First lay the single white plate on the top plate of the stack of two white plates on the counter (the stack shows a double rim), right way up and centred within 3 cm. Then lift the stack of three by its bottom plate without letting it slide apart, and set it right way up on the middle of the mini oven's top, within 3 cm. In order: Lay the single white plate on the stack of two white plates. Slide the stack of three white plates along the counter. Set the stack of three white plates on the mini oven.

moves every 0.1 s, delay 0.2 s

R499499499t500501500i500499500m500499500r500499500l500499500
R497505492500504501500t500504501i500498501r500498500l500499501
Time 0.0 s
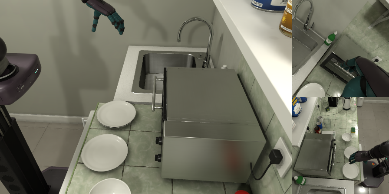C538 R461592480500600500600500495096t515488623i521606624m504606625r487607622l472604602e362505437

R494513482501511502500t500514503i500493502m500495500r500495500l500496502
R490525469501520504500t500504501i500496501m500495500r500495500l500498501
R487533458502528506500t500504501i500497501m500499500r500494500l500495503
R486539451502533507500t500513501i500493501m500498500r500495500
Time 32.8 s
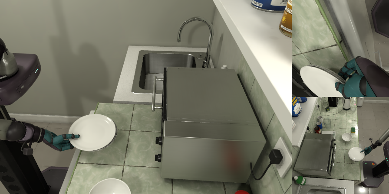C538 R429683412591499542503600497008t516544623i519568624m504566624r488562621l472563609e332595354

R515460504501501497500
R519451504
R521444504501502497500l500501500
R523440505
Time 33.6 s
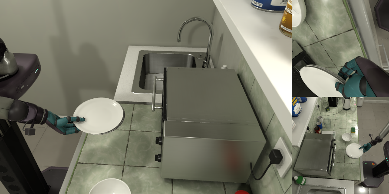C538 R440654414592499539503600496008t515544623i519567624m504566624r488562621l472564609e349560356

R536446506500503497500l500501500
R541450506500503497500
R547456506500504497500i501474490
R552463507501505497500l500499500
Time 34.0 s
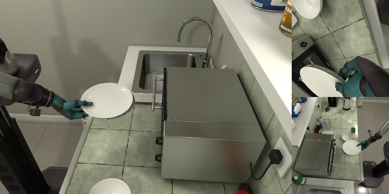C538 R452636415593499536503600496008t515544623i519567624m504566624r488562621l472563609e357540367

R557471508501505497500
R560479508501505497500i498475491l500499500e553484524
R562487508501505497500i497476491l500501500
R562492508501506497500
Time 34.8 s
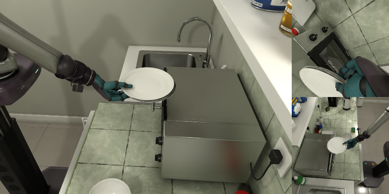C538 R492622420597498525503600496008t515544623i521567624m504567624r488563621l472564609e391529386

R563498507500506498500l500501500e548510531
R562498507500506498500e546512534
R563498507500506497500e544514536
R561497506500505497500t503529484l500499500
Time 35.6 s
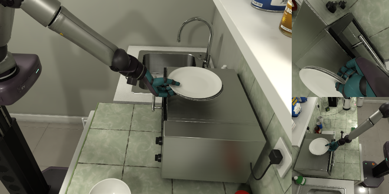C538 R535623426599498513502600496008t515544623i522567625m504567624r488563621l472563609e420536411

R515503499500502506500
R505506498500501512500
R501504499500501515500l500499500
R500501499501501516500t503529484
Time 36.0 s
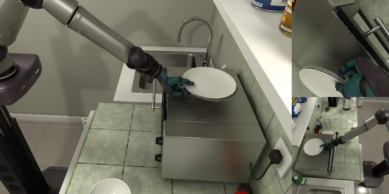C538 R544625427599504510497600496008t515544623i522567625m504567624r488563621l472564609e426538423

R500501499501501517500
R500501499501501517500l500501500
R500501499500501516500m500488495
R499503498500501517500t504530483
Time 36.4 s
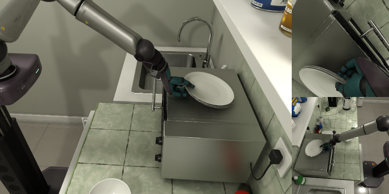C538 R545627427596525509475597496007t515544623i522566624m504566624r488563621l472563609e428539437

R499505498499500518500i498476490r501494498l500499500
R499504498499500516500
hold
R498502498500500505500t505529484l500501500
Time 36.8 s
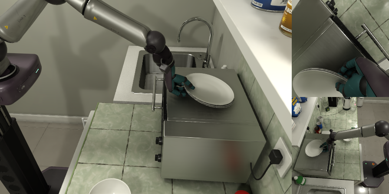C538 R545628427589544509456590496006t514544623i522566625m504566624r488564621l472563609e432545441

R498501498
Rr500492497
Rm500487494l500499500
hold
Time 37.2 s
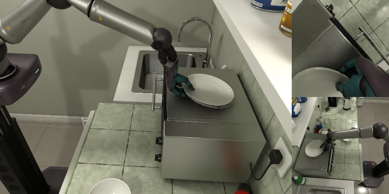C538 R545629427586550508451587495006t514545622i522567625m504567625r488565621l472564609e433546441

Rt505527485i498476490m500488494
Rt502513494i499488496m501494497r501496499
R498498499t500499500i501500500m501500500r500501500l500501500
Rt500497500i501502500m501502500r500503500l500504500
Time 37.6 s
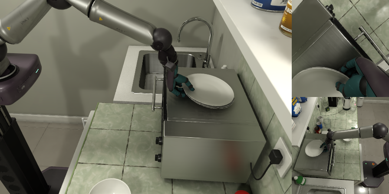C538 R545629427587549508451587495006t514545622i521567625m503566624r487565621l472563609e433546441

Rt500495500i501504500m500504500r500504500l500506500
R497497499t500483501i500507500m500507500r500506500l500508500
R493497499t500482502i499507500m500507500r500506500
R489497499i498506500m500507500r500505499
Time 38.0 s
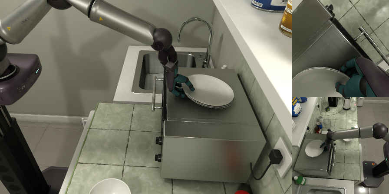C538 R545629426586550508450587495015t514541622i522572625m504571625r487570622l472567609e433546441

R486498499i499502500
R484498498t501497500i500499500m499504499
R483499498i500498500r500499500
R481497498r500495501e490486497
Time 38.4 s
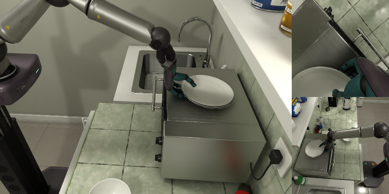C538 R542628426586550508450587495037t514525624i521578625m504577626r487576621l472572609e431543441

R480494498t500496500i500502500m500506500r500498501l500505500
R476488497t500492500i500507500m500512500r500503500l500508500
R471481497t500494501i500503500m501505501r500504500l500506500
R465473496t500484501i500512500m501512501r500514500l500514500
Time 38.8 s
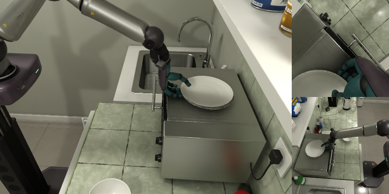C538 R536627426586550508450587495042t515522624i521578625m503581625r487573622l472574609e426537440

R460466496i500506500m500506500r500511500l500514499
R459462496t500485500i500511500m500510500r500515500l501510499
R460462496t500480498i500516499m500515500r500517500l501513495
R466467497t500482498i500515499r500519500l500511495
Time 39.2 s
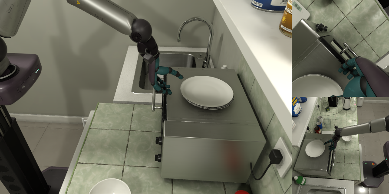C538 R524618425586550508450587495068t515507625i521589626m504592625r487586622l472591609e415525441

R474475497i500510499
R484484498i500503499l499506497
hold
hold
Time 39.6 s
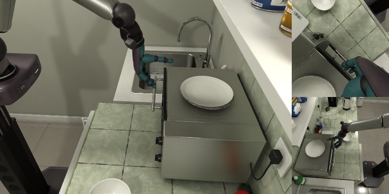C538 R513608424586550508450587495096t515488623i521604625m504606626r487606622l472602604e405518441

R498499499
hold
hold
hold
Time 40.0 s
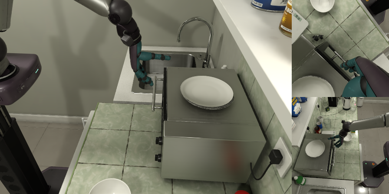C538 R512607423586550508450587495096t515488623i521604625m504606626r487607622l472604602e404518441

hold
hold
R498499498
hold
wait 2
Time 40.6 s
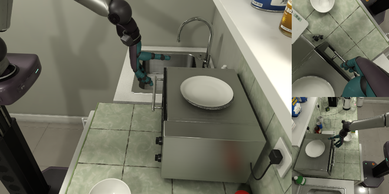C538 R512606423586550508450587495096t515488623i521604625m504606626r487607622l472604602e404518441

hold
hold
hold
hold
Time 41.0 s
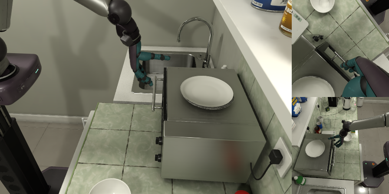C538 R512606423586550508450587495096t515488623i521604625m504606626r487607622l472604602e404518441

hold
hold
hold
hold
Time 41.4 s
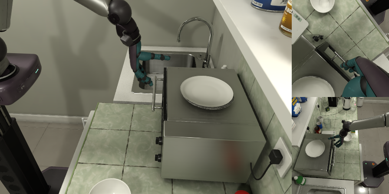C538 R512606423586550508450587495096t515488623i521604625m504606626r487607622l472604602e404518441

done
